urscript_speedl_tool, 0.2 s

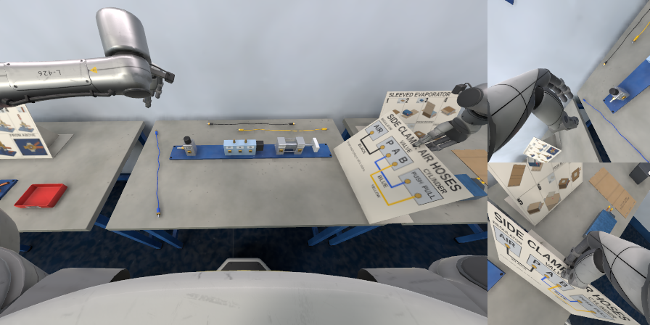R 670 463 425, -54 84 -2, 83 53 16, 0, tips 17 40 133, 24 54 134, 7 52 134, -11 50 131. L -303 305 490, -42 91 0, 0 0 -100, 42, tips 14 -22 134, 25 -80 136, 6 -80 135, -11 -81 131. Base. Head 0 53. Camera 712, 0 80 60, 100 0 0

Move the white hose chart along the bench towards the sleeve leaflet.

speedl(in_tool([-0.001, 0.000, 0.002, 0.00, 0.00, 0.00]), a=5) # right
rq_move(255) # right
set_thumb([-0.002, -0.031, 0.029]) # right
set_index([0.005, 0.020, 0.015]) # right
set_middle([-0.001, 0.007, 0.004]) # right
set_ring([0.000, 0.000, 0.000]) # right
speedl(in_tool([0.000, 0.000, 0.000, 0.00, 0.00, 0.00]), a=5) # left
rq_move(150) # left
set_thumb([0.000, 0.000, 0.000]) # left
set_index([0.000, 0.000, 0.000]) # left
set_middle([0.000, 0.000, 0.000]) # left
set_ring([0.000, 0.000, 0.000]) # left
set_base([0.000, 0.000, 0.00])
set_head([0.00, 0.00])
